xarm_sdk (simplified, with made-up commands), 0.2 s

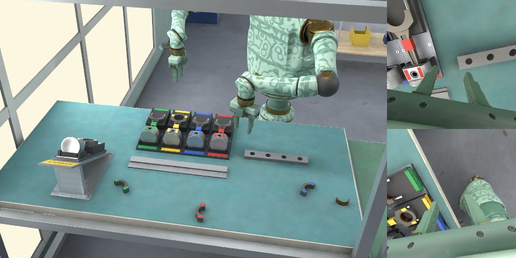R 480 -193 161, -1 0 -100, -77 -64 0, 50. L 433 267 124, 0 -1 -100, -41 91 -1, 50. Base. Camera 1380 1442 1152, -43 -70 -57, -86 51 1
right.set_servo_cartesian([480.3, -193.3, 160.6, 179.8, 0.3, -50.2])
right.set_gripper_position(389)
left.set_servo_cartesian([432.7, 266.8, 124.0, -179.4, -0.2, -156.0])
left.set_gripper_position(389)
base.move(0.0, 0.0, 0.0)

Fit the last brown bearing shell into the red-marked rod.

right.set_servo_cartesian([479.9, -193.0, 160.9, 179.8, 0.3, -50.2])
left.set_servo_cartesian([420.5, 311.2, 120.5, -179.9, -0.2, -143.5])
base.move(-0.1, 0.0, 0.0)
